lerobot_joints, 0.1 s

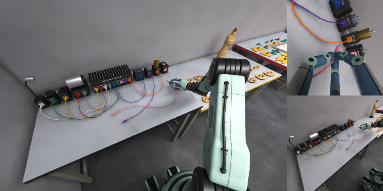R joints 40 52 89 -76 -60 94, 601 -282 68, 85 33 -40, 50 -72 48, 1, tips 0 -9 147, 7 3 146, -8 4 147. Torso joints 255. Base. Camera 47 181 681, 62 -24 -75, -37 -93 0
{"j1.pos": 40.4, "j2.pos": 51.9, "j3.pos": 89.4, "j4.pos": -76.3, "j5.pos": -59.9, "j6.pos": 94.0, "grip.pos": 1, "thumb_x.pos": 0.0, "thumb_y.pos": -9.2, "thumb_z.pos": 146.7, "index_x.pos": 7.1, "index_y.pos": 2.6, "index_z.pos": 146.0, "middle_x.pos": -7.9, "middle_y.pos": 4.4, "middle_z.pos": 147.0, "t1.pos": 254.9, "forward.pos": 0.0, "left.pos": 0.0, "turn_left.pos": 0.0}

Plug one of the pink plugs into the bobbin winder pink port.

{"j1.pos": 40.6, "j2.pos": 52.2, "j3.pos": 89.1, "j4.pos": -70.4, "j5.pos": -57.3, "j6.pos": 92.7, "grip.pos": 0, "thumb_x.pos": 0.0, "thumb_y.pos": -1.4, "thumb_z.pos": 143.2, "index_x.pos": 6.0, "index_y.pos": 2.5, "index_z.pos": 145.7, "middle_x.pos": 3.6, "middle_y.pos": -4.6, "middle_z.pos": 139.1, "t1.pos": 254.9, "forward.pos": 0.0, "left.pos": 0.0, "turn_left.pos": 0.0}
